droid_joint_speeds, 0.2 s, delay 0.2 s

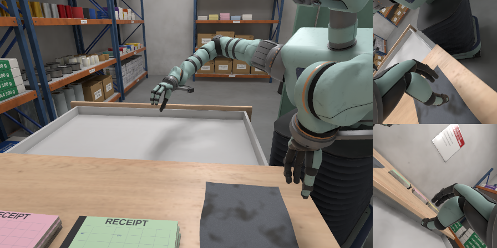R joints -40 81 45 115 22 25 45, 525 -425 717, 61 31 -73, 65 34 69, 41, tips 13 12 104, 18 66 105, 3 67 105. L joints 146 57 -119 95 -56 77 64, 570 111 718, 15 15 -98, 71 68 21, 42, tips 13 -12 105, 18 -66 106, 3 -67 106. Torso joints 6. Camera 951 239 993, -59 -70 -41, -77 64 0

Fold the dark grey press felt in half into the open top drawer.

[0.66, 0.50, -0.36, 0.28, 0.50, -0.90, 0.20, 0.49, 0.000, 0.000, 0.000, 0.000, 0.000, 0.000, 0.000, 0.000, 0.000, -0.04, -0.02, 0.01, -0.03, 0.01, -0.01, -0.03, 0.48, 0.000, 0.000, 0.000, 0.000, 0.000, 0.000, 0.000, 0.000, 0.000, 0.000]
